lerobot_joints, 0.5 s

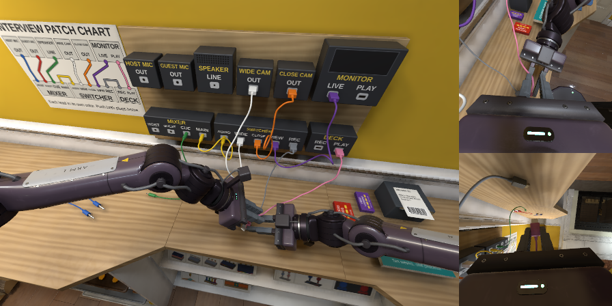R joints 58 73 -102 119 -1 17 40, 403 -81 109, 28 89 -37, -96 24 -16, 19. L joints 78 37 -90 116 -43 0 73, 393 -90 177, 0 -72 -69, -100 0 0, 16. Torso joints 743. Base. Head -2 44. Camera 137 -5 657, 72 -3 -70, -4 -100 0
{"right_j1.pos": 58.1, "right_j2.pos": 73.0, "right_j3.pos": -102.0, "right_j4.pos": 118.7, "right_j5.pos": -1.3, "right_j6.pos": 17.2, "right_j7.pos": 40.4, "right_grip.pos": 17, "left_j1.pos": 78.2, "left_j2.pos": 37.0, "left_j3.pos": -90.1, "left_j4.pos": 115.7, "left_j5.pos": -42.8, "left_j6.pos": 0.2, "left_j7.pos": 73.5, "left_grip.pos": 14, "t1.pos": 742.6, "forward.pos": 0.0, "left.pos": 0.0, "turn_left.pos": 0.0, "pan.pos": -2.4, "tilt.pos": 44.0}

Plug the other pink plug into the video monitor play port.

{"right_j1.pos": 58.0, "right_j2.pos": 73.1, "right_j3.pos": -102.1, "right_j4.pos": 118.7, "right_j5.pos": -1.2, "right_j6.pos": 17.3, "right_j7.pos": 40.2, "right_grip.pos": 0, "left_j1.pos": 78.8, "left_j2.pos": 38.9, "left_j3.pos": -89.4, "left_j4.pos": 117.3, "left_j5.pos": -43.6, "left_j6.pos": 1.0, "left_j7.pos": 74.0, "left_grip.pos": 19, "t1.pos": 742.6, "forward.pos": 0.0, "left.pos": 0.0, "turn_left.pos": 0.0, "pan.pos": -2.4, "tilt.pos": 44.0}
